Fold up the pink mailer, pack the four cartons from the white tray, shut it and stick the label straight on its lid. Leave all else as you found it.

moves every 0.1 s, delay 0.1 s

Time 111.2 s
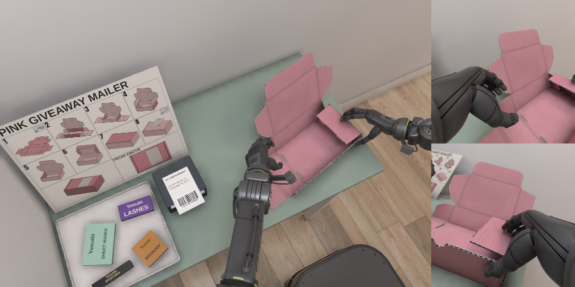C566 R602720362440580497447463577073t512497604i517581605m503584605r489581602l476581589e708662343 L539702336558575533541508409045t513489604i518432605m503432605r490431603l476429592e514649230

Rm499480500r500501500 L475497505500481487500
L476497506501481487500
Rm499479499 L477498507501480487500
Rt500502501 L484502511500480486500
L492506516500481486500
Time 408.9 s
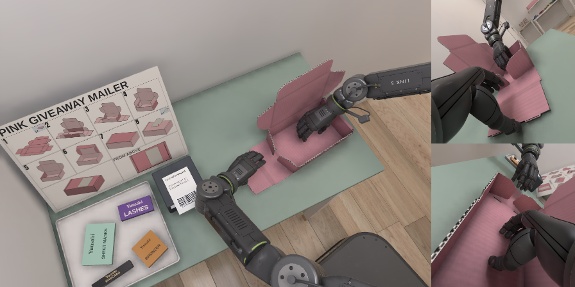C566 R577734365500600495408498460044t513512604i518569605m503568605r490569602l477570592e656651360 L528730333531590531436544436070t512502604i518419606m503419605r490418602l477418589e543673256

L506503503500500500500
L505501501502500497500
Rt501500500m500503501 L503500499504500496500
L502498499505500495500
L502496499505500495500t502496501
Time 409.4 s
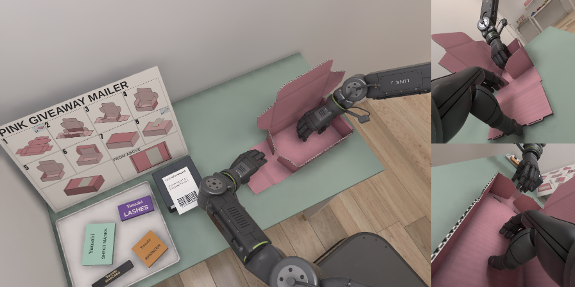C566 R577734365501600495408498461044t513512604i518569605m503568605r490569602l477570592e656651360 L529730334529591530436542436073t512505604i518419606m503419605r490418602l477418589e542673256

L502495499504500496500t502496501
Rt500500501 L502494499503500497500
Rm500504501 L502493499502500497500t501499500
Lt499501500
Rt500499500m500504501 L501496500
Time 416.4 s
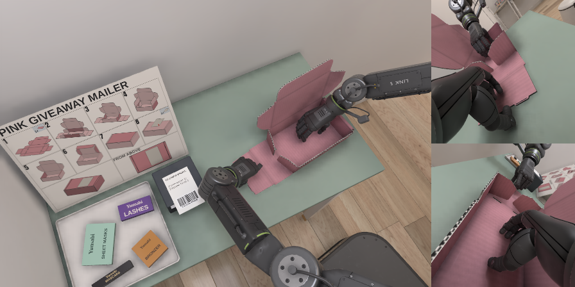C566 R576734365500600495408498461046t513509604i518569605m503568605r490569602l477570592e656651360 L526738331513599511426517435015t514480591i514442592m505463562r492466556l482467550e542670259

Lt501498500
hold
Rt499500500 Lt501498499
hold
L503499501t501497499
Rm500503501 L503497501
Rt499501501 L504496501
L504494502t501496499
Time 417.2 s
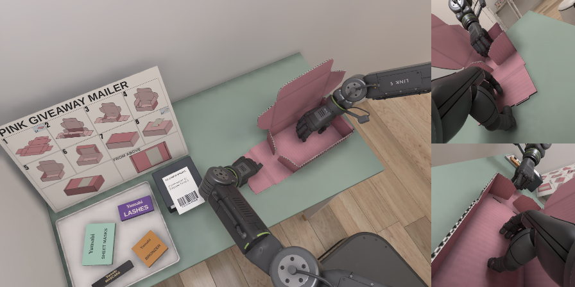C566 R576734365500600494408498461047t512509604i518569605m503568605r490569602l477570592e656651360 L527737332513599511426517435016t514481591i514442592m505463562r492466556l482467550e542670259

L504493502
Rt500502500 L504493503
Rt500503500i500498500m500501500 L504492502t501495498
Rt501508499i500495500m500498500 L505492502t500494498
Rt501514498i500493499m500497499
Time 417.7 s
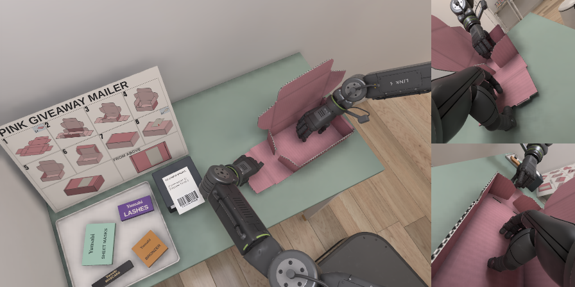C566 R576734365501600495408499461047t512509605i518569605m503568605r490569602l477570592e656651360 L527735332513599511426517435016t514481591i514442592m505463562r492466556l482467550e541669257

L504496502t501493498
Rt501510499i500499500m500499500 L503498502
Rt501506500i500503501 Lt501493497
Rt501504500m500502501 Lt501492497
Rt500502500i500503500 L503499502
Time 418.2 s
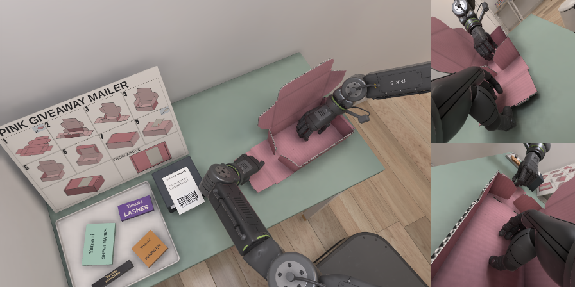C566 R577734365501600495408499461039t512512604i518563605m503565604r490569602l477570592e656651360 L527734332513599511426517435016t514481591i514442592m505463562r492466556l482467550e540669256

Rt500501500i500503500 L504492502t501492497
L506484502
Rt501502500m500503501 L507481503t501492498
Ri500501500 L509482504499500500500
Rt501501501 L510484505499500501500t502493499e494490497
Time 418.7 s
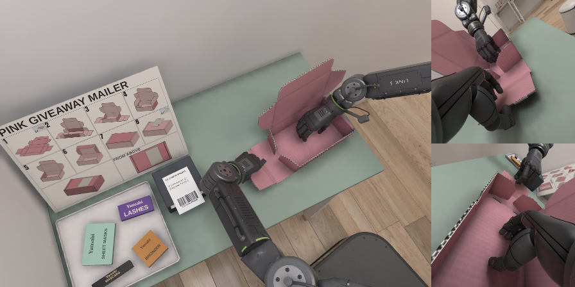C566 R577734365501600495408499461043t512510604i518567605m503565604r490569602l477570592e656651360 L528730332513599511426517435014t513479589i514442592m505463562r492466556l482467550e539667254

L510484506
L511486507499500501500
Rt501501500 L512488508t501499500
L512489508499500501500t499505502
L512490508t499506502
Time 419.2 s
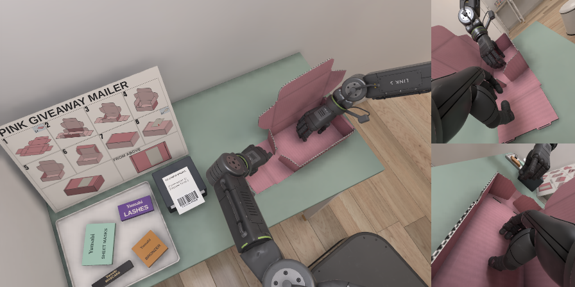C566 R577734365501600495408499461043t512511605i518567605m503566605r490569602l477570592e656651360 L532724335511599510425515435008t515473589i514442592m505463562r492466556l482467550e537664253

L512491507
L512493507
L512495507
L513495508
L513497508501500499500
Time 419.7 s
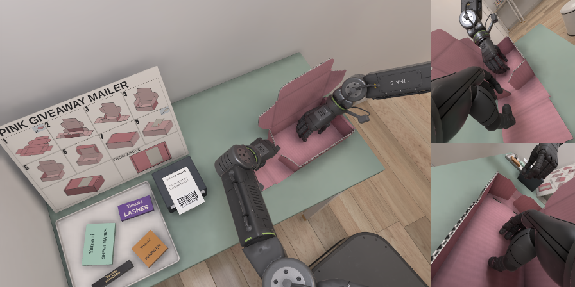C566 R577734365501600495408499460043t512511604i518567605m503566605r490569602l477570592e656651360 L537720338511599509425514435014t514479591i514442592m505463562r492466556l482467550e536662253

L513498508502500497500
L513500507503500496500
L513501507504500496500
L515503509506500493500
L516505510508499491500
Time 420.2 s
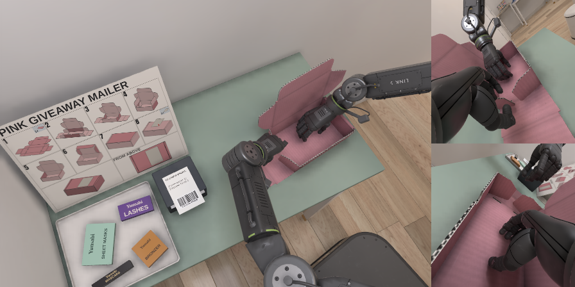C566 R577734365501600495408499460044t512511604i518567605m503566605r490569602l477570592e656651360 L543719342514598512426519436014t514479591i514442592m505463562r492466556l482467550e537664255

L513505508507499492500
hold
hold
hold
L486502489499501501500
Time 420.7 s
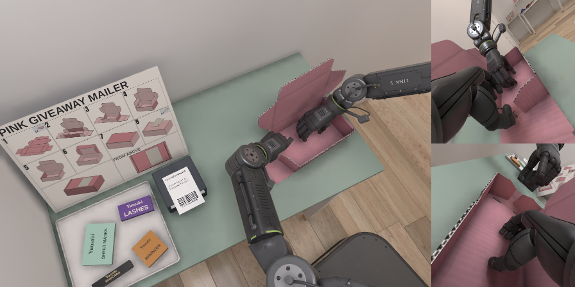C566 R577734365501600495408499460044t512511604i518567605m503566605r490569602l477570592e656651360 L547721345523595520429531437014t514479591i514442592m505463562r492466556l482467550e539668255

L472504479497501503500e495493494
L461507472496500504500e494492492
L459509472496500504500e496493495
L459513473496500504500
L462518474496500505500
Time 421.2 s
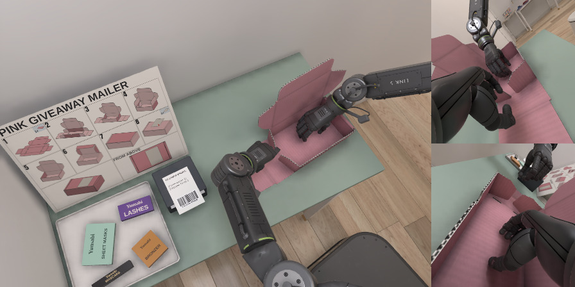C566 R577734365501600495408499460044t512511604i518567605m503566605r490569602l477570592e656651360 L536723337520597517427526436014t514479591i514442592m505463562r492466556l482467550e538666252

L472529481496500505500
L484536488496500505500
L494529495
hold
hold
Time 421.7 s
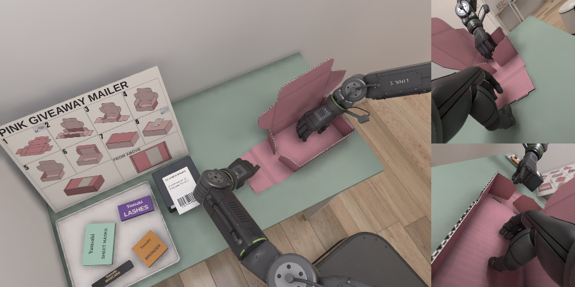C566 R577734365501600495408499460044t512510604i518567605m503566605r490569602l477570592e656651360 L524735329514598512426518435014t514479591i514442592m505463562r492466556l482467550e540669257

hold
L501500500
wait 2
L503501501
L505503502
L506504503
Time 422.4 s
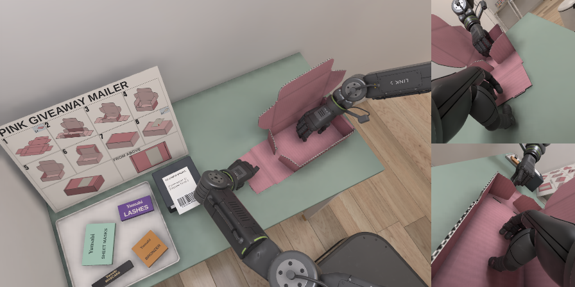C566 R577734365501600495408499460044t512511604i518567605m503566605r490569602l477570592e656651360 L524736329513598511426517435014t514479591i514442592m505463562r492466556l482467550e541670257

L507504503
L507503503
L508502504
L508500505
L509500506
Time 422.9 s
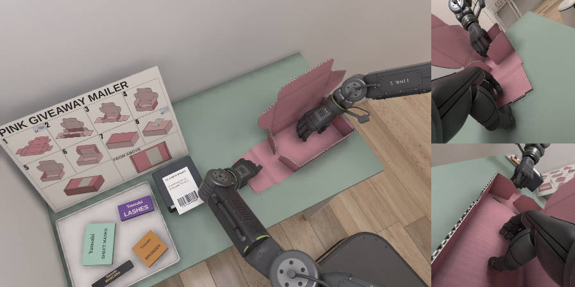C566 R577734365501600495408499460044t512511604i518567605m503566605r490569602l477570592e656651360 L527738330513599511426517435014t514479590i514442592m505463562r492466556l482467550e542671258

L507497504t500501500
L506493503
L505490502
L505487502t501498499
L506485503t501497498
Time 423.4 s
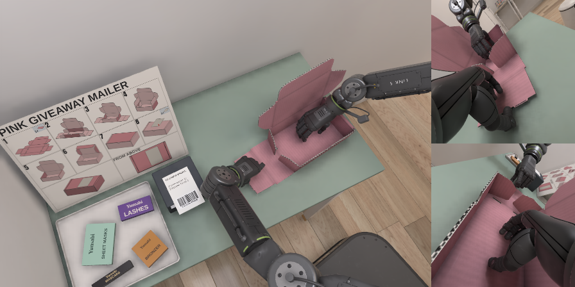C566 R576734365501600495408499460044t512510604i518567605m503565605r490569602l477570592e656651360 L528736331513599511426517435017t514482592i514442592m505463562r492466556l482467550e541670256

L506484504t501496498e494491497
L508484505499500501500t501496498
L509484506t500495498
L512483507498500501500t500494498
L513485508499500501500t500494498
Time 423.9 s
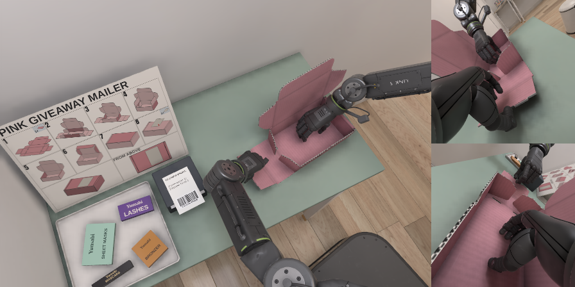C566 R576734365501600495408499460045t512509604i518567605m503565605r490569602l477570592e656651360 L530729333512599510426515435017t514482591i514442592m505463562r492466556l482467550e538666253

L510490506499500501500t500494498
Lt500494498
Lt500494498
L502500501t500497500
Lt500502501
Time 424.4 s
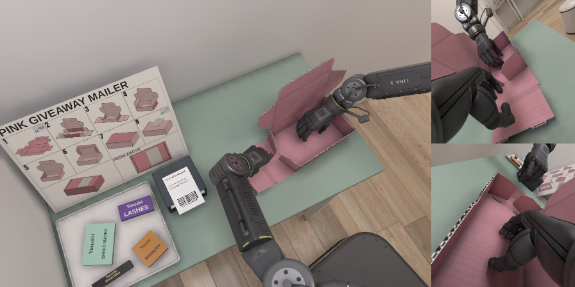C566 R577734365501600495408499460044t512510604i518567605m503566605r490569602l477570592e656651360 L533726335511599509426514435011t514476588i514442592m505463562r492466556l482467550e537665253

Lt500503502
Lt500503501
hold
L500499499
hold
hold
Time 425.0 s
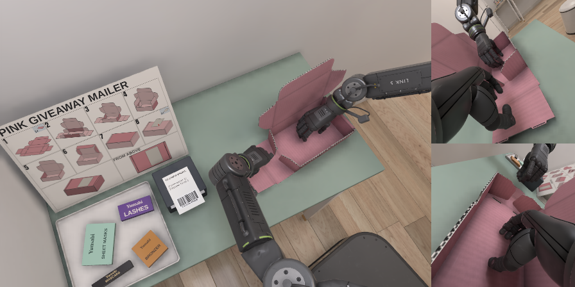C566 R577734365501600495408499460044t512510604i518567605m503566605r490569602l477570592e656651360 L533726335511599509426514435014t514479590i514442592m505463562r492466556l482467550e537665253

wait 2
Lt500504505i499494503m500500504
Lt500518511i498477506m499490520r499499512l501501503
Lt500535509i501462503m498461534r498480535l499494525
Lt499543497i503462496m498435524r495444538l495465537
Lt497534488i505472491m500438505r499426516l491434519
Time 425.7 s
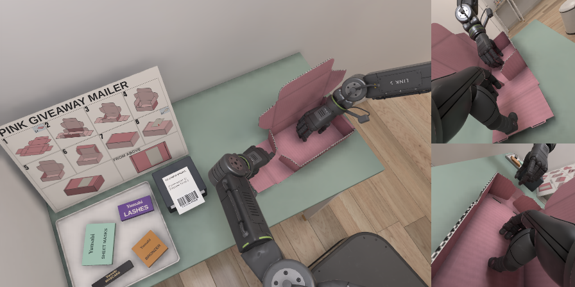C566 R577734365501600495408499460044t512510604i518567605m503566605r490569602l477570592e656651360 L533726334511599509426514435035t514490599i512426597m504458577r491467564l483468553e537665253

Lt498518488l492438497
Lt500506493i502494497l497463482
Lr500492495l501489490
L500500500t501498502i500502502m500502502r500502502l503504504
L496498498503497498500t500492507i500508507m500508507r500509508l503507507
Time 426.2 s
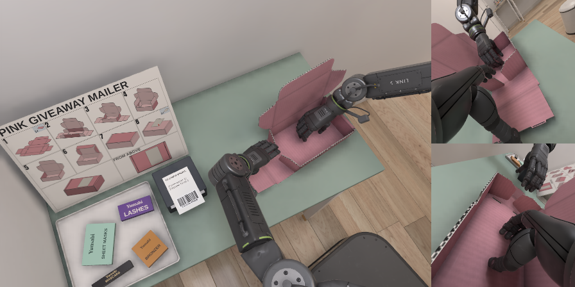C566 R577734365501600495408499460044t512510604i518567605m503566605r490569602l477570592e656651360 L533726334511599509426514435081t513531589i517390589m504390591r490390588l474398573e537665253

L491496495505494495500t500489509i500511509m500511509r500511509l502508508
L487494493507492493500t500490507i500512508m500512508r500512508l501510508
L487495493507492492500t500494504i500513508m500512507r500513507l500510507
L492502496505494494500t500496503i500512507m500512506r500513505
L496510498503497497500t500496503i500512505m500511504r500512502
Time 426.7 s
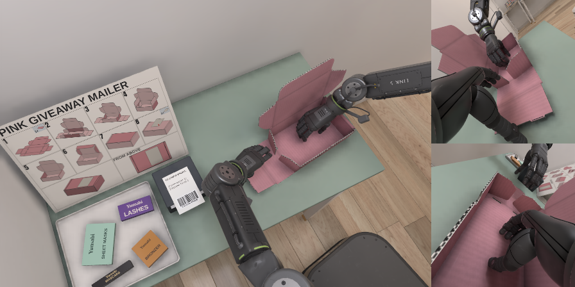C566 R577734365501600495408499460044t512510604i518567605m503566605r490569602l477570592e656651360 L529724333517597517432524430081t513519599i517405601m504404602r490406600l477411585e536666248

L500517500t500495503i500509503m500510502r500506500
L501518501t500491503i500504500m500505500r500504500
L504516502t500492503i500499499m500503500
L505512503
L506506503501500499500t500494501
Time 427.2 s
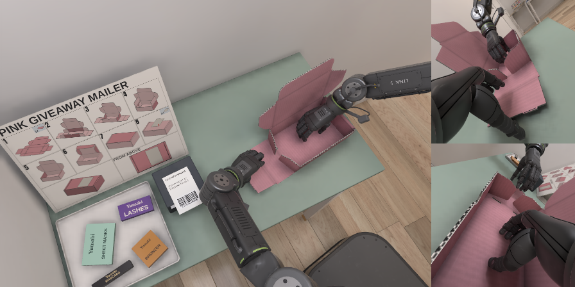C566 R577734365501600495408499460044t512510604i518567605m503566605r490569602l477570592e656651360 L528730333519596520435528429078t513509604i517420607m504417605r490418602l476414587e539670250

L505502502503500498500i501497498l500497498
L505499502504500497500
L505498502504500496500t500498501i500494499l500497498
L505496503505500496500t500486502i499500500m500504500l500498499
L504494502506500495500t501474500i500508501m500507499
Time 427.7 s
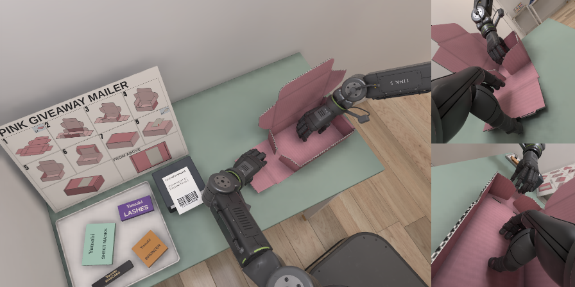C566 R577734365501600495408499460044t512510604i518567605m503566605r490569602l477570592e656651360 L530731334522595524436533430073t513504605i518419607m504418606r490418602l476411585e540672251

L504492501506500494500t502462496i500517502m500510499r500503500l500501500
L504492501506500494500l500502501
L505493502506500495500t500523498i500491497m500493500r500499500l500505503
L505494502505500496500t499541499l500505503
L506495502504500496500t499542495r500498500
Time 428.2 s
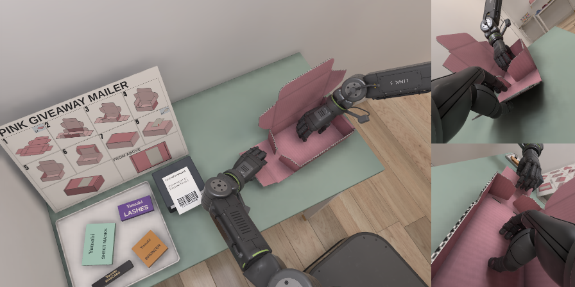C566 R577734365501600495408499460045t512509604i518567605m503566605r490569602l477570592e656651360 L531729335529590531439543433026t514469604i517433608m504428605r490420602l476412585e541674250

L505496502504500496500t500522494l500503502
L504497502t500499500i500499500
Lt500490503
Lt500488503
Lt500489502
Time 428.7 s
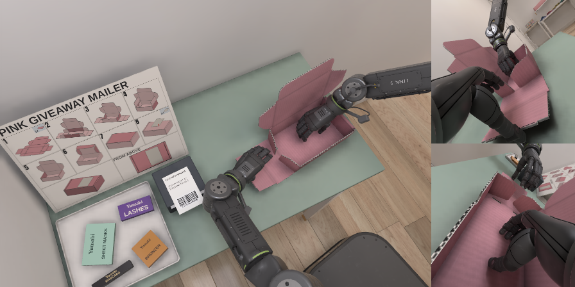C566 R577734365501600495408499460045t512509604i518567605m503566605r490569602l477570592e656651360 L533727336534587537441550436080t512512602i517418605m504418605r490418602l476418589e541675250

Lt500491501
Lt500493501
hold
Lt501496501
L508501501501498498500
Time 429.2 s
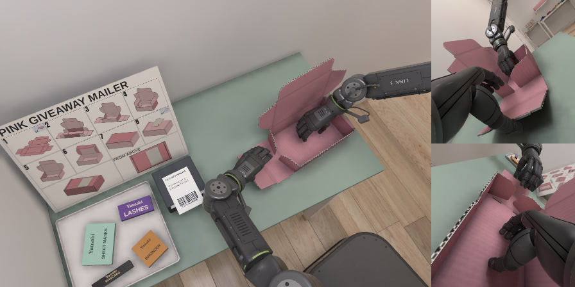C566 R577734365501600495408499460045t512509604i518567605m503566605r490569602l477570592e656651360 L533727336534587537441550436070t512501604i517419605m504418605r490418602l476418589e541675250

L518502502504496497500t501497501e500507489
L523501505505496496500e502507486
L522499507504496497500
L518497508503496497500t501499501
L517497509
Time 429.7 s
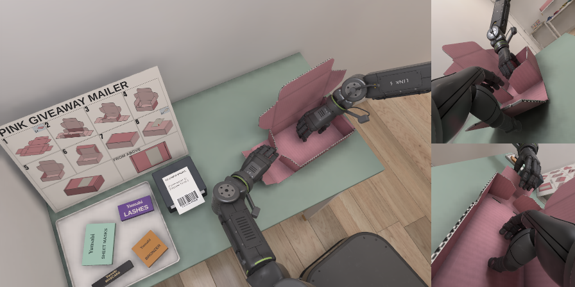C566 R577734365501600495408499460045t512509604i518567605m503566605r490569602l477570592e656651360 L539727337535584542446555436069t512500605i517419605m504418605r490418602l476418589e542677245

L516497509502498498500t502500500
L514496509t501501500
L514494509
L514493509
L515492509t504492502
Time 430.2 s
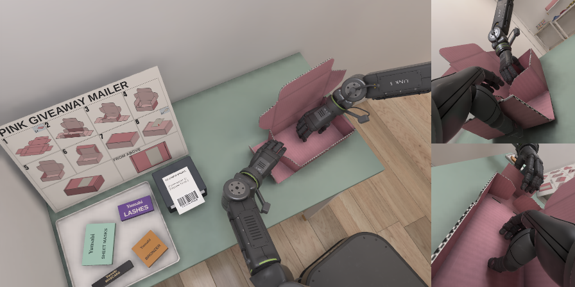C566 R576734365501600495408499460045t512509604i518567605m503565605r490569602l477570592e656651360 L544725341536582545449557436077t511508603i517419605m504418605r490418602l476418589e542678244

L515491509t505488503
L506488503t506485503
Rt501507500 L492485494t506482503
Rt501509500i500499500m500502501 L479484486t506482503
L473483483t504486502e492488490
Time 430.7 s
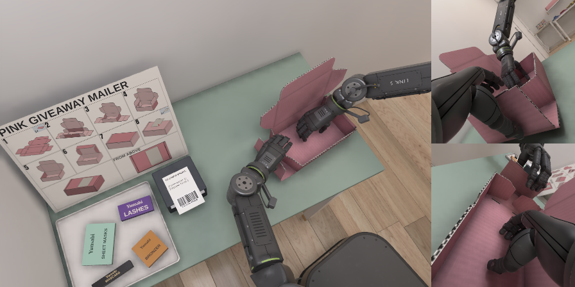C566 R577734365501600495408499460047t512506604i518567605m503565604r490569602l477570592e656651360 L547720342535582544449557436075t512506604i517419605m504418605r490418602l476418589e541677243

Rt501508500 L476485486498500502500e491485493
Rt501507500 L484488491494500505500t500496500
Rt501506500 L491491495490500507500t499500500
Ri500501500m500502501 L494492497489500508500t499503500
Rt501505500 L495495498491499507500t498505500
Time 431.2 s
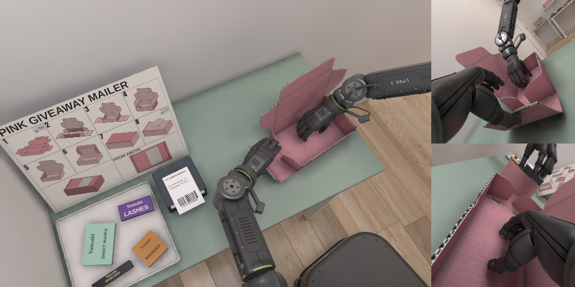C566 R577734366501600495408499461047t512507604i518566605m503566605r490569602l477570592e656651360 L538715337532586540446551433062t516494605i517419605m504418605r490418602l476418589e537670240

L498497499t498506499
Lt498506499
hold
Rt501506500
Rt501508500i500496500m500497501r500494500l500495500 Lt499500500i500501500m500502500r500501500l500501500
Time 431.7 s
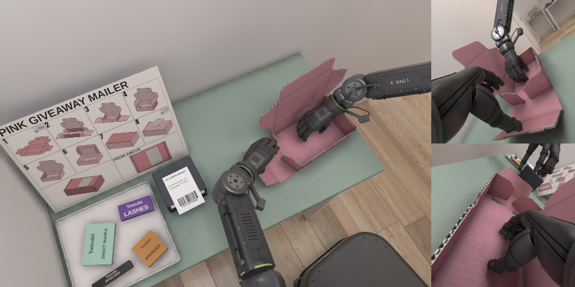C566 R577734365501600495408499460047t512507604i518567605m503566605r490569602l477570592e656651360 L536714336526591533444542429071t513502605i517419605m504418605r490418602l476418589e535667240

R501502498t502520498i499490499m500494500r500492500l500492500 L497501496498503502500t500494500i500507500m500507500r500506500l501506502
R501498498t503534493i499483497m500491499 L491503491496507504500t500489500i500512500m500513500r500512500l501509503
R506495502500499501500t505544484i499479494m501487497 L487505487494509505500t500489500i500512500m500512501r500512500l500510502
R513490508i500482494m500488497 L486506484493510506500t500490500i500512500m500512500r500512500l500513501
R519491512500499500500t498480507i501511503m500504502 L491503487494508505500t500490500i500512500m500511500r500512500l500512500
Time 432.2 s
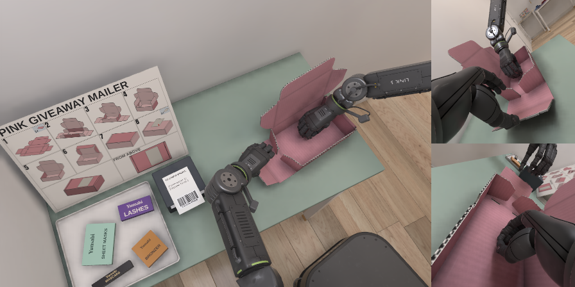C566 R577734365501600494408498460002t514539598i517550602m504556604r490561602l477563592e657650361 L533715334525593528438537431050t513493605i517430605m504430605r490429602l477427592e535666241

R521495513500499500500 L496501492t500490500i500505500m500505500r500505500l500504500
R516501510t498477507 Lt500498500i500504500m500504500r500505500l500503500
R509506505 Lt500497500l500502500
R503509501 L501507500499500501500t500495499i500504500r500502500
R501510499 L502516500499500502500t500499500i500501500l500500499
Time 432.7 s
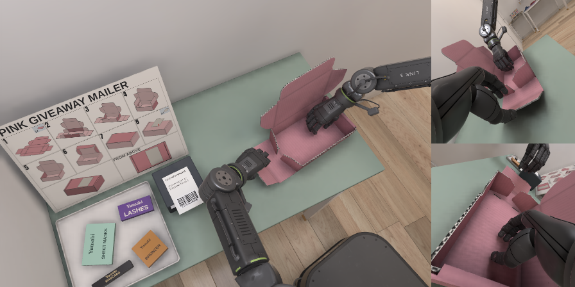C566 R583733370500600495409498459029t512519604i518560605m504560605r490561602l477562592e662649364 L531716330523595521432531434029t513482605i517441605m504441605r490441602l477439592e535665243

R500507499 L502524500498500502500t500499500l500500499
L502526501498500502500l500500501
L506518504l500500501e504505510
L511505508e501499506
L516494511500500501500
